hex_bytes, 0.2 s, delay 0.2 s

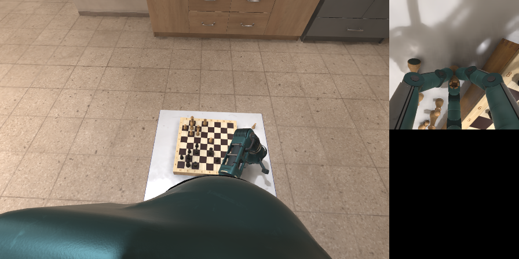R 256 834 316, -1 100 0, -98 -1 18, 6, tips 0 -11 151, 10 6 152, -10 6 152. Camera 1264, 0 86 51, 100 0 0

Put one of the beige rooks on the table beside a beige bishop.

8057FE803800800800F49800792833898851853762855855
